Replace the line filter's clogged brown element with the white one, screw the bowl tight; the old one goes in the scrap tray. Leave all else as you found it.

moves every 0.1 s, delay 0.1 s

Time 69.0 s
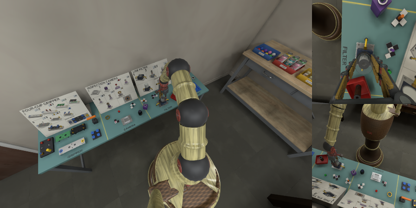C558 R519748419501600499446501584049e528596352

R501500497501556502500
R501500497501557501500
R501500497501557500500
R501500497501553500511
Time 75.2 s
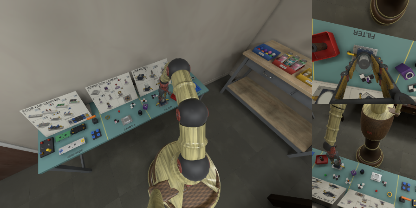C558 R519748419500600500414500449049e529596353

R502499496500557501500
R502499496500557501500
R501499496500557501500
R501499496501556502500
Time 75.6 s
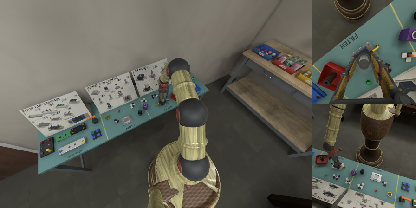C558 R519748419501600500402501518049e529596352

R501499497501556502500
R501499497501557502500
R501499497501557501500
R501499497501557501500
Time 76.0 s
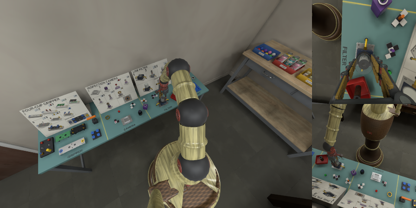C558 R519748419501600499446501584049e529596353

R501499497502557501500
R501499497502557501500
R501500497502557500500
R501500497501553500511
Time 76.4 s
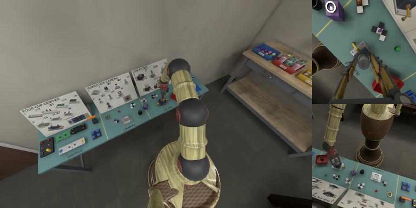C558 R519748419500600499525501597049e529596353

R501499497501534499500
hold
hold
R500498499500500500500
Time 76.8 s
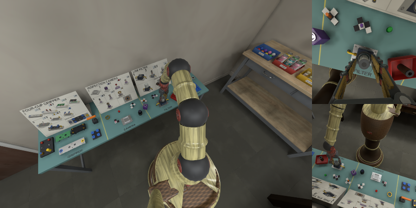C558 R520749418500600500568500573057e529596353

hold
R500499500
hold
hold
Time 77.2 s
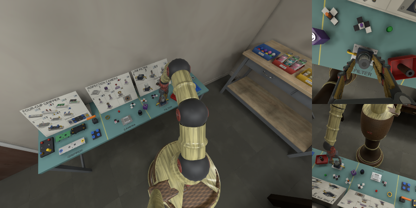C558 R519749419500600500568500573060e529597353

hold
hold
R500498499500478500500
R500498499500455500500
R500498499500445500500
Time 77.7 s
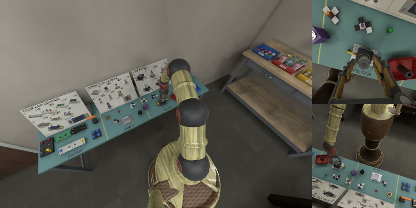C558 R519749419500600500559500580060e529597353

R500498498501444499500
R500498499501444499500
R500498499500444499500
R501498499499444500500
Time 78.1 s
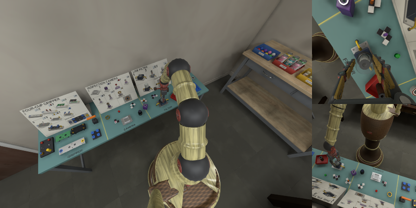C558 R519749419500600500482500598060e528596353

R501499499500444500500
R500499499500444500500
R500498498500444499500
R500498499500444499500
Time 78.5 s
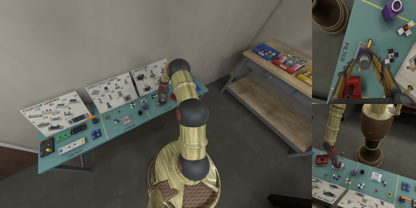C558 R519749419500600500411500545060e529597353

R500498499500445499500
R500498499500445500500
R500498499500444500500
R500498499500444500500
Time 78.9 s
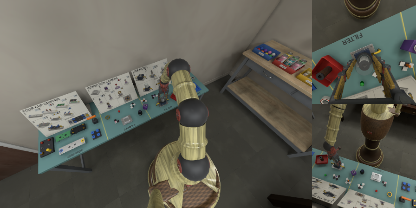C558 R519749419500600500403500476060e529597353

R500498499501444499500
R500498499501444499500
R500498499500444499500
R500498499500444500500
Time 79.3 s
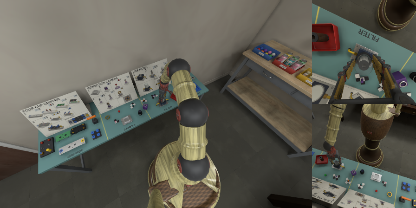C558 R519748419500600500452500412060e529596353

R500498499500444500500
R501498499500445499500
R500499499500445499497
R500499499500444500500
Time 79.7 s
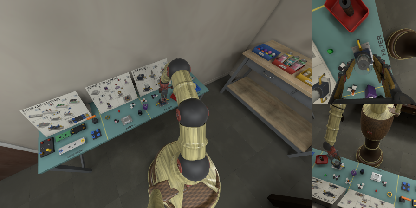C558 R519748419500600500531500405060e529596353

R500498498500448500500
R500497499501467500500
hold
R500499498500498500500
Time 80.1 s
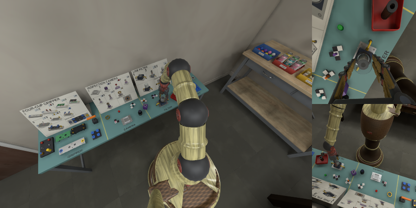C558 R519748419500600500585500447057e529596353

R500499498500500500482
hold
hold
R502498498
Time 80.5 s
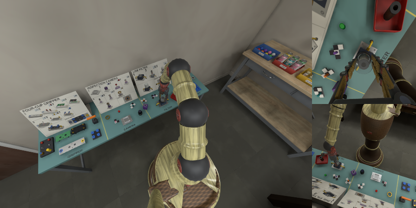C558 R519748419500600500586500448050e529596353

Re498504508
hold
R502498498500504500500
R502498498500522500500
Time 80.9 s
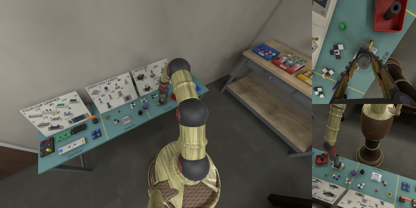C558 R519748419500600500586500448049e529596353

R502498498499542500500
R502498498499552501500
R502498498500554501500
R503499498500554501500
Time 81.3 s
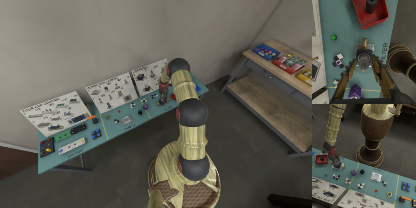C558 R519748419500600500551500414049e529596353

R503499497500554501500
R503499497500554501500
R503499497500554500500
R503499497500554500500
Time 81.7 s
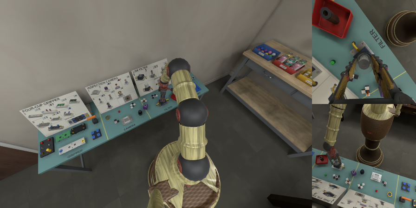C558 R519748419500600500476500403049e529596353

R503499496500555500500
R503499496500555500500
R503499496500554500500
R502499496500554501500
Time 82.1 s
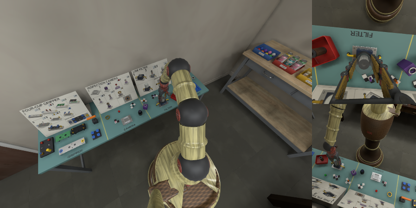C558 R519749419500600500414500449049e529596353

R502499496499554501500
R502499496499554501500
R502499496499554501500
R501499496499554502500
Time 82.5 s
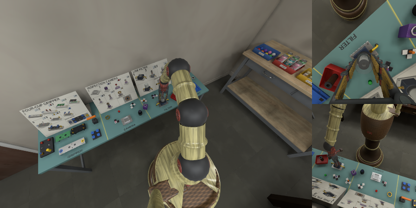C558 R519749419501600501403501524049e529596353

R501499496500554502500
R501499496500554502500
R501499496500554502500
R501499496501550502500
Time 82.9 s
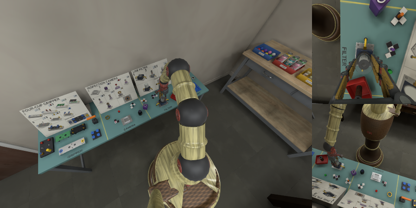C558 R519749419501600500448501585049e528597353

R501499496501545501500
R501499497501538501500
R500499497501532501500
R500499497501526501500
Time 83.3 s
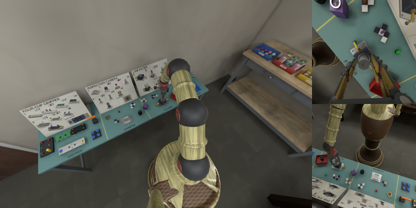C558 R520749419500600499510501599049e529597353

R500499497501521500500
R500499497501512500500
R500499497501505500500
hold
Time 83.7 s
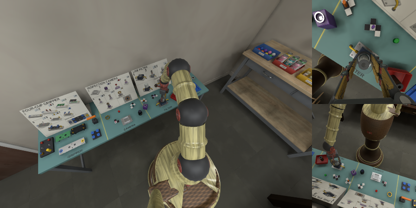C558 R519749419500600499539501592049e529597353

hold
R500499497501515500500
R500499497501527500500
R500499497501521500500
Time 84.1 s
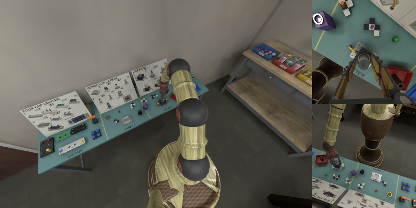C558 R519749419500600499551501586049e529597353

R500499498501509500500
hold
hold
R500499498501516499500
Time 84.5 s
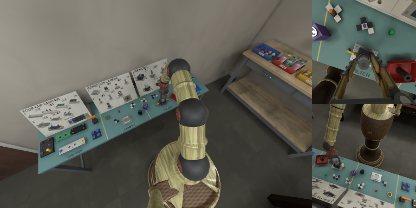C558 R519749419499600499561501579049e529597353

R500499498501528499500
R501498498500522500500
R501498497500509500500
R501498497500504500500
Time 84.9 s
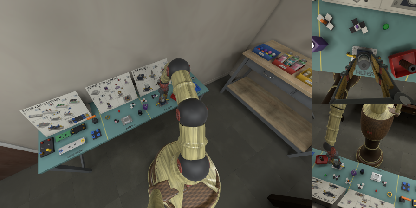C558 R519749419500600500578500563049e529597353

hold
R501498497500503500514
hold
hold
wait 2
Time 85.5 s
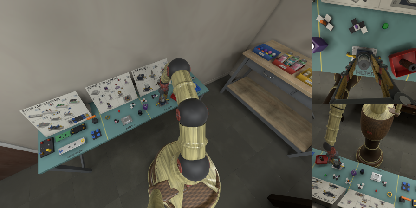C558 R519749419500600500578500562049e529596353

hold
hold
hold
R500497500500501500540
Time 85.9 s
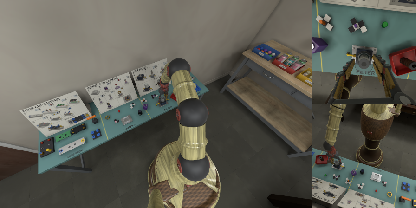C558 R519749419500600500580500560063e529597353

R500487499500500500540
R500475499500500500540
R500464499500500500540
R500459498500500500540
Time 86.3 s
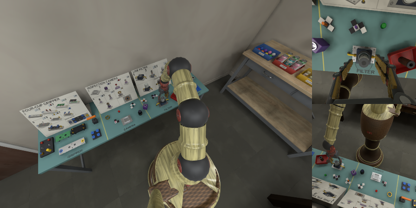C558 R519744418500600500580500560081e529593351

R500457499500500500540
R500459499500500500533
R500466499
R500474499
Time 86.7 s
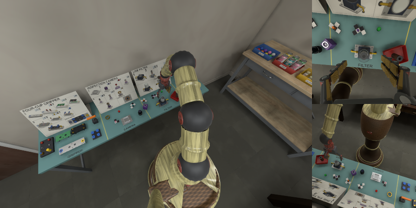C558 R519726419500600501580500560120e530579345

R500485499
hold
hold
hold
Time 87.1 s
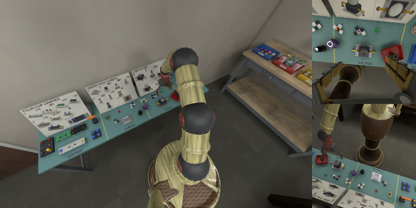C558 R519721419500600500580500560132e530577343

hold
hold
hold
hold
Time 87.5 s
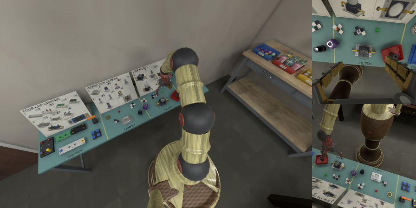C558 R519721419500600500580500560132e530577343

hold
hold
hold
hold
